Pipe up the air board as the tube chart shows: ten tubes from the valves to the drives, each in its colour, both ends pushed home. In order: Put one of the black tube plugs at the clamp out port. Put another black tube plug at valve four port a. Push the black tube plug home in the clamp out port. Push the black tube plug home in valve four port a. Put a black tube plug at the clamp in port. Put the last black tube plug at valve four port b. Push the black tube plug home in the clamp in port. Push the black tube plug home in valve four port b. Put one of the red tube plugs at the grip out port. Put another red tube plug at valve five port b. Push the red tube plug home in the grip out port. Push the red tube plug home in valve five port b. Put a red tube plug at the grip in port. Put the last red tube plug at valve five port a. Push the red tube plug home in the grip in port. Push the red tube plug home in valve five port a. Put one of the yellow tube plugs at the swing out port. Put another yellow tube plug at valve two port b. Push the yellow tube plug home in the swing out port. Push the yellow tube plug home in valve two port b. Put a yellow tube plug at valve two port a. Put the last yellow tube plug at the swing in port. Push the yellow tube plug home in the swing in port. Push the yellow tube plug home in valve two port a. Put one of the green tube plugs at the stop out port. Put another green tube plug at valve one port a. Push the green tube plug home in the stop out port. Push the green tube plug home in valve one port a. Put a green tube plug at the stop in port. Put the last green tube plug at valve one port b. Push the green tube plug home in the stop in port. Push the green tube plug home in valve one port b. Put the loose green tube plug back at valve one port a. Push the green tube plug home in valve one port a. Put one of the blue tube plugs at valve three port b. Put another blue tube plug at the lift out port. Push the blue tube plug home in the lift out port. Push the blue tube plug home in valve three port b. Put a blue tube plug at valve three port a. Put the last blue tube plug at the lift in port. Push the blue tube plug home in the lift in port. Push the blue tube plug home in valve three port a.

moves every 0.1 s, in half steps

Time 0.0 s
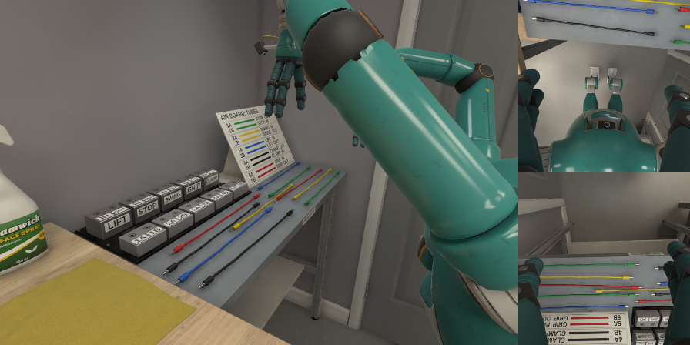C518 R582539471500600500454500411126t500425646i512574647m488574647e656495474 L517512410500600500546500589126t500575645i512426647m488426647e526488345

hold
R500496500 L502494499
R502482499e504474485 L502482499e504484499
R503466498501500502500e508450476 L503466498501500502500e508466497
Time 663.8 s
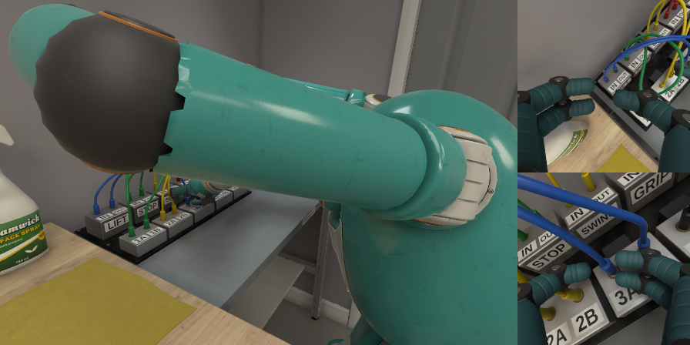C518 R452581439442559556580530552021t500480629i512518631m488518630e502506466 L418526393465570562594526522017t500518630i512483631m488484631e482499297

Rt500502500i500499500m500499500
R500500500t500505498i500495498m500495498
Rt500499502i500500501m500500501
R500502500t500502499i500497499m500497499
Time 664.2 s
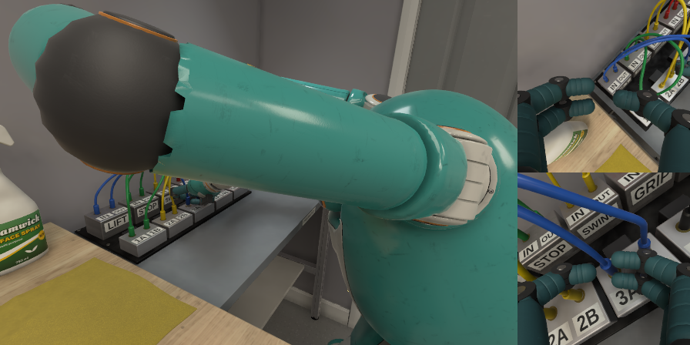C518 R452581439441559556580530552013t500484628i512515629m488515629e503506466 L418526393465570562594526522017t500518630i512483631m488484631e482499297

R500502500500500498500t500498502i500501501m500501501
R500504500500498496500m500501501
R498504502501490486500t500498502
R498506504507478474500
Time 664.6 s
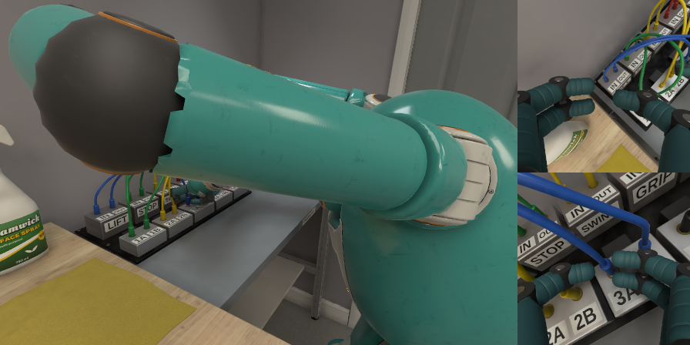C518 R452581439443562553579525556016t500483630i512516630m488516630e503506467 L418526393465570562594526522017t500518630i512483631m488484631e482499297

R498504504514468463500t500499501
R500504504522460459500
R498502504528454461500
R498500502533452465500
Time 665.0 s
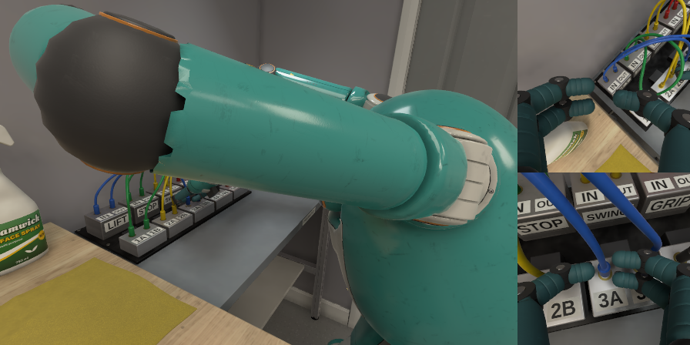C518 R452581440446570547560494580016t500483630i512516630m488516630e505501470 L418526393465570562594526522017t500518630i512483631m488484631e482499297

R496498502531458471500
R496498502525466479500
R498500500515478487500t500505500i500495500m500495500
R496500498
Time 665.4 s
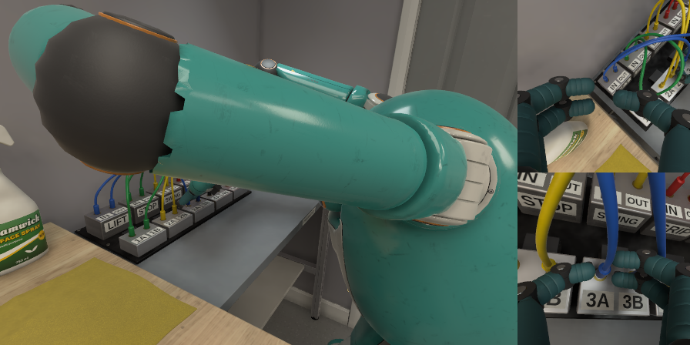C518 R451581440445570545540474588012t500485630i512514630m488514631e506497469 L418526393465570562594526522017t500518630i512483631m488484631e482499297

R496500498502498498500t500505499m500495500
Rt500504499i500495500m500495500
Rt500504500i500495500m500499500
Rt500499500i500495500
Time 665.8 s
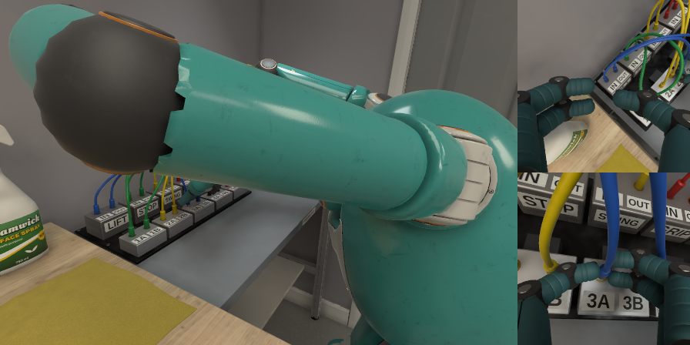C518 R451581439445570546539474588006t500488630i512510631m488511631e506497469 L418526393465570562594526522017t500518630i512483631m488484631e482499297

R500502500i500494499m500500499
Rt500498499i500494499
R500504500i500494499
R500508500i500494500
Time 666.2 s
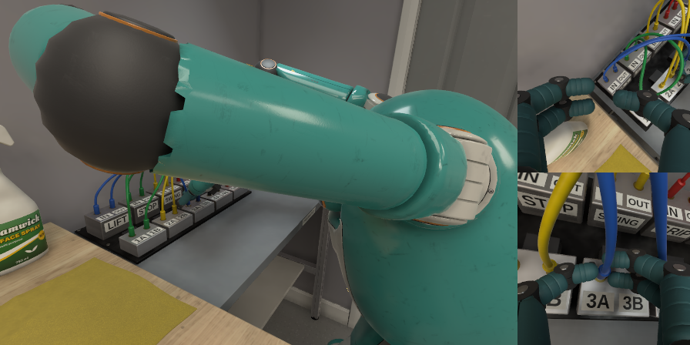C518 R451581440445570546540474588005t500486630i512506631m488511631e506497469 L418526393465570562594526522017t500518630i512483631m488484631e482499297

R500512498i500494499
R500514498t500504498i500497498m500497499
R500516498t500512494i500492494m500491496
R502520498t500517489i500487490m500486492
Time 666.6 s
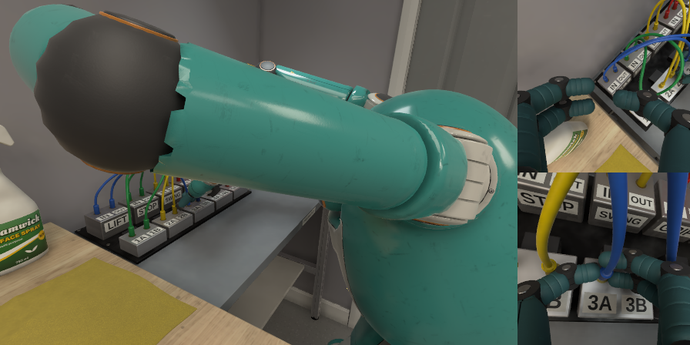C518 R451583440445570546540474588001t500489628i512503630m488512631e505499469 L418526393465570562594526522017t500518630i512483631m488484631e482499297

R502522498t500518488i500486490m500484490
R504526500m500482490e496508496
R506530502i500490494
R506532502
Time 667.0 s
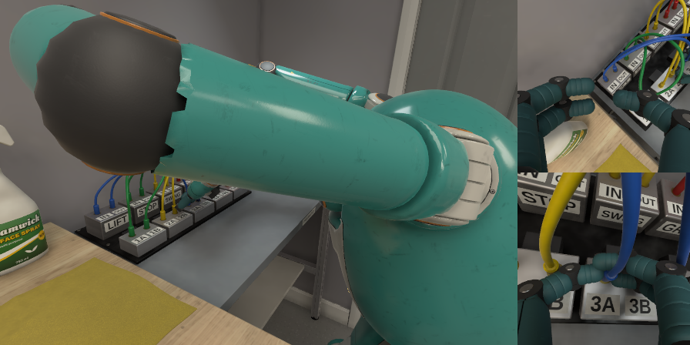C518 R450584439444569546540474588000t500492627i512498627m488514631e505499468 L418526392465570562594526522017t500518630i512483631m488484631e482499297

R506532502
hold
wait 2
R506532502
R506534502
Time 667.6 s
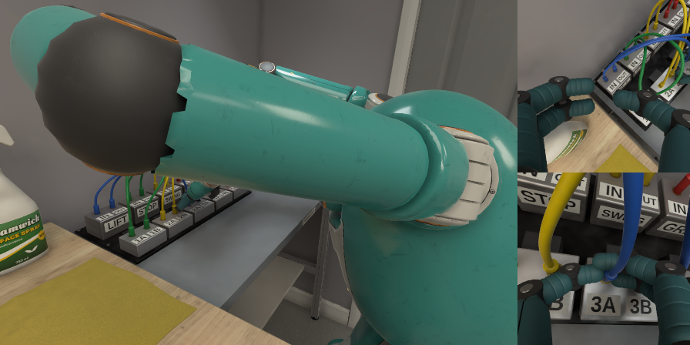C518 R450584439445569546540474588000t500492627i512498627m488514631e505499467 L418526392466570562594526522017t500518630i512483631m488484631e482499297

R508534502
R508528502
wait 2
Rm500482491
R508524502t500509493i500497497m500485493
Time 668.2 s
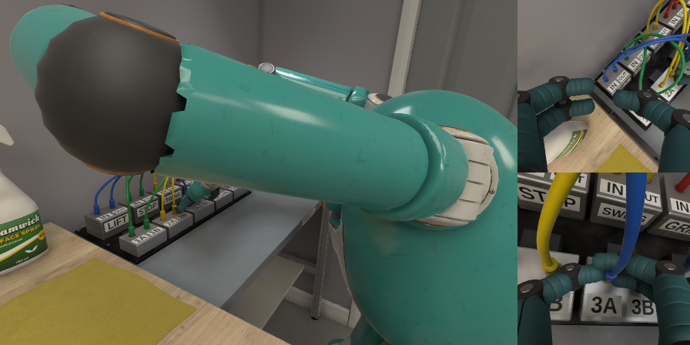C518 R450585439445569546540474588000t500492627i512498627m488514630e504500467 L418526392465570562594526522017t500518630i512483631m488484631e482499297

R508518502t500499500i500509502m500495498
R508512502t500492503i500517504m500501500 L500500500498500500500t500504500i500496500m500495500
R506506502t500490503m500502500 L512498494494498498500t500510500i500491499m500490499
R506498502i500519505m500502501 L529498487488498497500t500504500i500497500m500496500
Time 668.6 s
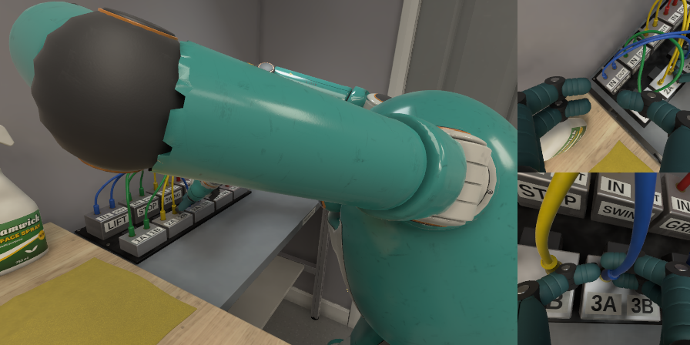C518 R450585439445570545539473588007t500487628i512507628m488516630e504500468 L420526391466572560594526522028t500523630i512478631m488478630e482498297

R504494502t500492502i500517504 L553498478480496495500t500509500i500491500m500491500
R504492502i500516503 L573502469470494493500t500510501i500489501m500489501
R502488500t500495501 L592512462462494490500m500490501
R504488498i500505500 L600526458455492488500
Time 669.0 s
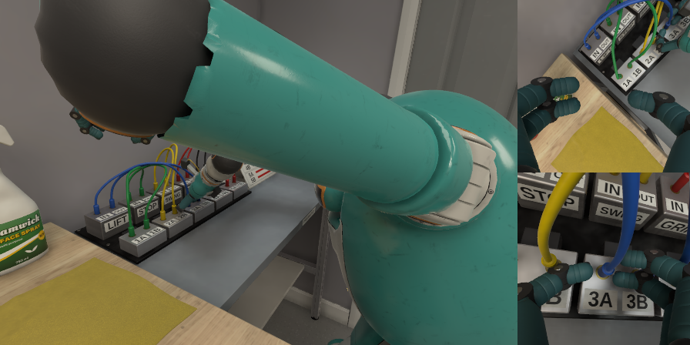C518 R452583439445570545539473588021t500481630i512522632m488516631e505498468 L437528384468586540595526520047t500533631i512468631m488468631e486492294

R510486492i500502500 L602544458451490486500e510466512
R519482485t500500501i500501500 L600556458451490486500e505472516
R531478475t500503500i500499500 L598564458451492486500e497478528
R541474468t500501499i500499499m500502499 L596570460451492486500
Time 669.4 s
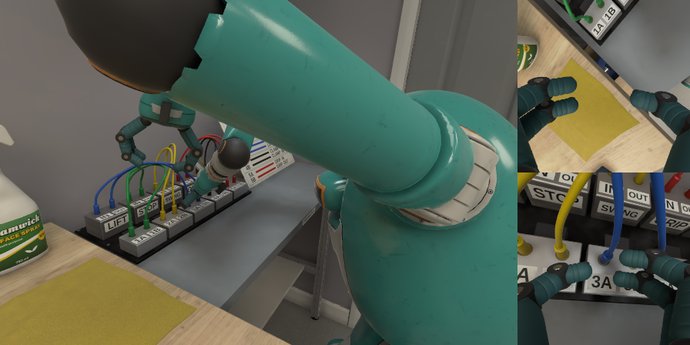C518 R456578435445570545539474588021t500481630i512522631m488516631e506495467 L459539374475597506595524518050t500534631i512467632m488467632e487486297

R549474468500496494500i500497499m500502500 L594574460451490486500
R553472472502492490500t500497500i500499500m500504500 L592572462451490486500
R553472486505486482500t500497500i500499500e516462503 L585564466457492488500e480498557
R554476500507480472500t500496500i500503500m500505500 L571554471464494490500
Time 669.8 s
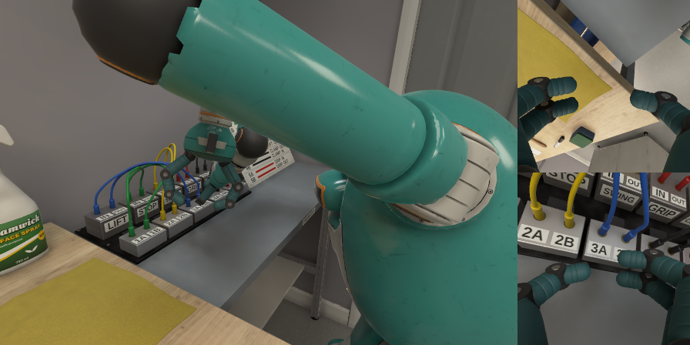C518 R468572430448574543529468590025t500478630i512521631m488520631e508489466 L478553366484595473596522517050t500534631i512467632m488467632e483485307

R553478514506472464500t500497500 L551538478474496491500
R553480524508466460500t500497500m500504500 L533526487484496495500
R551480530508466458500t500496500i500503500m500504500 L516512493492498496500
R551480530510466456500 L506504498
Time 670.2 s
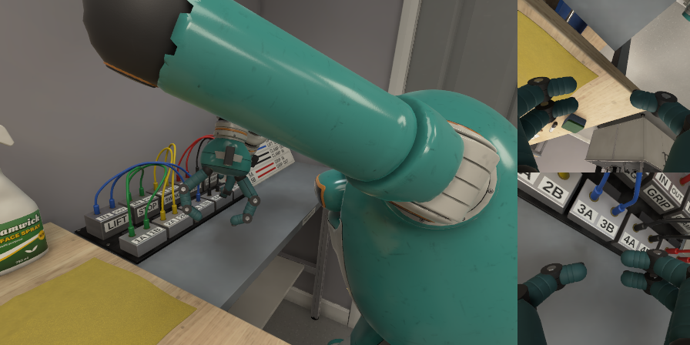C518 R480567435463586536495460591033t500474630i512524631m488525631e515482476 L484558363488592462597520517050t500534631i512467632m488467632e481486313

R549480528510464456500t500496500i500504500m500504500 L500502500
R549482528508464456500
R549482528508464456500t500495500i500505500m500505500
R551480528510464456500t500497500i500503500m500502500
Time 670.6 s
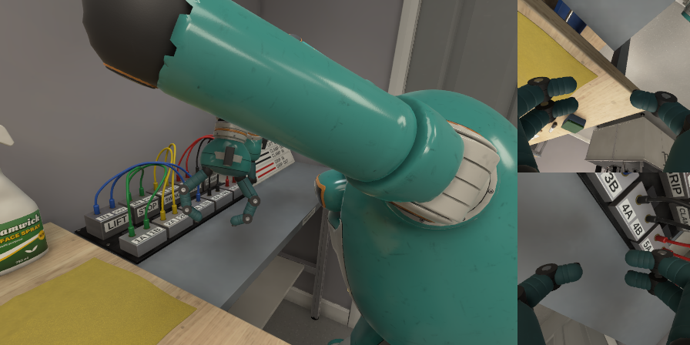C518 R490564440480592533462461584040t500471630i512528631m488528631e522479485 L484558363488592462597520517050t500534631i512467632m488467632e481486313

R551480528510464458500t500495501i500505501m500505501
R549482528510466458500
R543484524508470462500
R535488521507474468500
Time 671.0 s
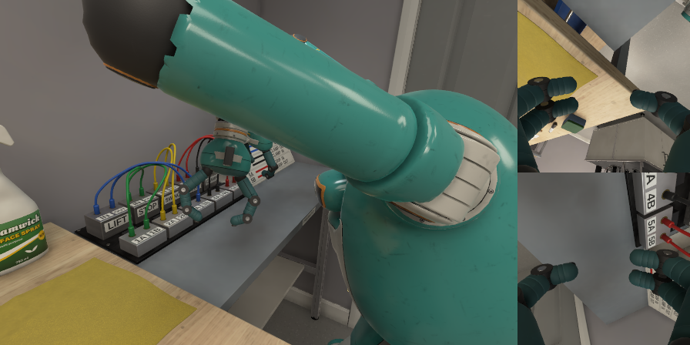C518 R502559446500593537430474566049t500466630i512532632m488533632e526479489 L484558363488592462597520517050t500534631i512467632m488467632e481486313

R527492515505480476500
R518494509503488484500
R508498504504494492500
hold
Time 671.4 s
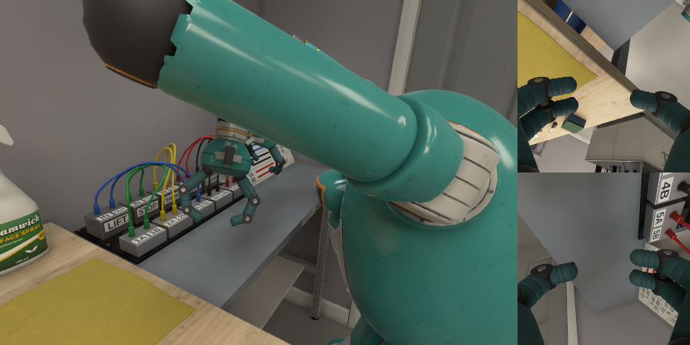C518 R505558448506592539422480559049t500466631i512532632m488533632e526479490 L484558363488592462597520517050t500534631i512467632m488467632e481486313

hold
hold
hold
hold
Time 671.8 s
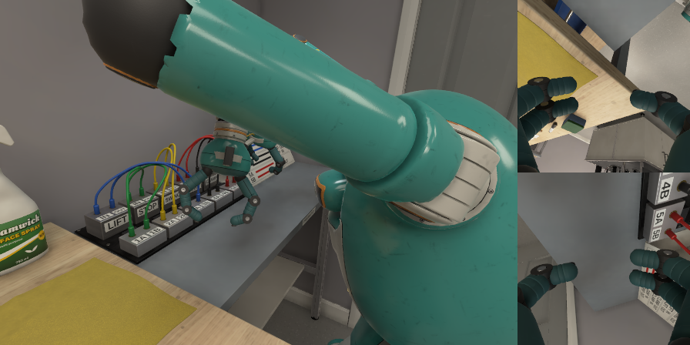C518 R505558448506592540422480559049t500466631i512532632m488533632e526479490 L484558363488592462597520517050t500534631i512467632m488467632e481486313

R500500500
hold
hold
hold
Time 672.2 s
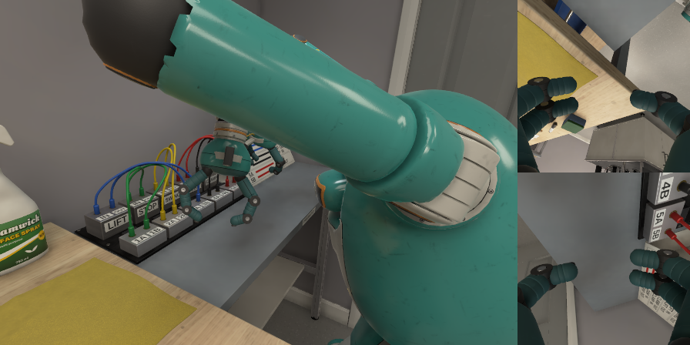C518 R505558448506592540422480559049t500466631i512532632m488533632e526479490 L484558363488592462597520517050t500534631i512467632m488467632e481486313

done
